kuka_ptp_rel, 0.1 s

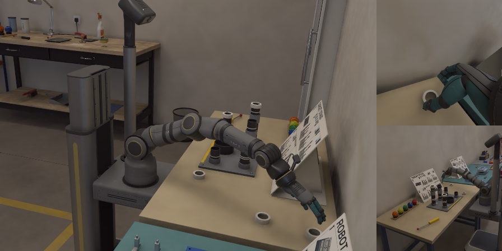R joints 4 57 -41 47 46 35 24, 718 -230 78, 46 22 -86, 57 -81 10, 64, tips 13 1 105, 18 77 105, 3 77 105. Torso joints 356. Base. Camera 596 -1254 701, -25 90 -36, 96 28 5

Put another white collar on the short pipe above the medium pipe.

PTP_REL {A1 0.19, A2 0.95, A3 -0.19, A4 -0.60, A5 -0.09, A6 -0.23, A7 1.33}
GRIP(64.1)
